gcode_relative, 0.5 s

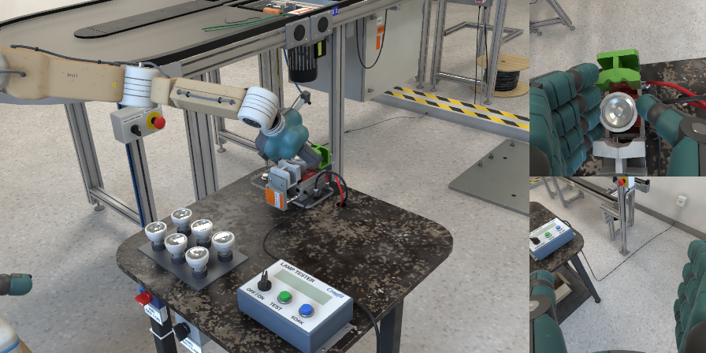R 622 -12 1045, 60 63 -50, 69 -72 -8, 156, tips 0 -96 181, 43 93 184, 14 93 184, -14 93 184, -43 93 184. L 374 842 871, -14 66 -74, 98 -1 -19, 42, tips 0 36 180, 43 -32 183, 14 -32 183, -14 -32 183, -43 -32 183. Camera 1232 -103 1527, -63 60 -49, 71 70 -6

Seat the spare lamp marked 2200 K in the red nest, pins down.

T2 G91 G1 X-0.3 Y-0.1 Z-4.9 A0.0 B0.0 C0.0 S27.3
